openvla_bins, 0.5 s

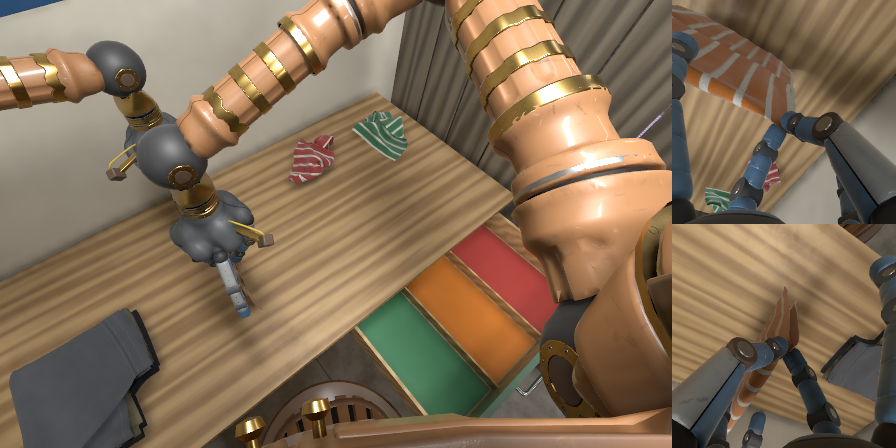R -210 67 659, -1 54 84, -93 30 -20, 0, tips 0 -7 179, 115 0 177, 0 12 180, -115 0 177. L -350 -95 764, 0 54 84, -93 31 -19, 0, tips 0 9 180, 115 0 177, 0 -10 180, -115 0 177. Base. Head -15 57. Camera 1735, 0 -54 -84

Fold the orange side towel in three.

128 128 128 128 128 128 0 128 128 128 128 128 128 128 128 128 128 128 128 128 128 127 128 128 128 0 128 128 128 128 128 128 128 128 128 128 128 128 128 128 128 128 128
